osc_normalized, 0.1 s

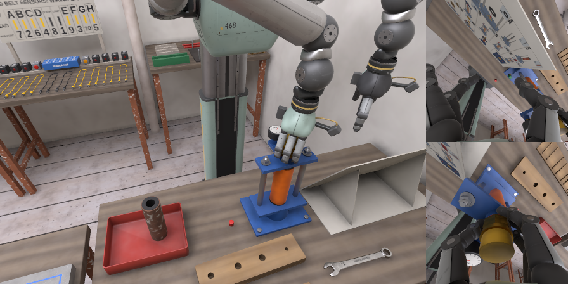R 478 9 279, -4 -6 -100, 72 -70 2, 37, tips 0 -30 145, 23 9 147, 0 25 146, -23 16 146. L 448 243 329, 0 0 -100, 71 -70 -1, 65, tips 0 42 145, 23 -103 129, 0 -40 147, -23 -103 129. Base. Camera 922 -317 734, -76 19 -62, 26 97 -3

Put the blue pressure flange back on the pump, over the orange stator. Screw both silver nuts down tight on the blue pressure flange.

[-0.002, 0.001, -0.004, 0.000, 0.000, 0.000, 0.64, 0.000, 0.000, 0.000, 0.000, 0.000, 0.000, 0.000, 0.000, 0.000, 0.000, 0.000, 0.000, 0.000, 0.000, 0.000, 0.000, 0.000, 0.000, -0.02, 0.000, 0.000, 0.000, 0.000, 0.000, 0.000, 0.000, 0.000, 0.000, 0.000, 0.000, 0.000, 0.000, 0.000, 0.000]
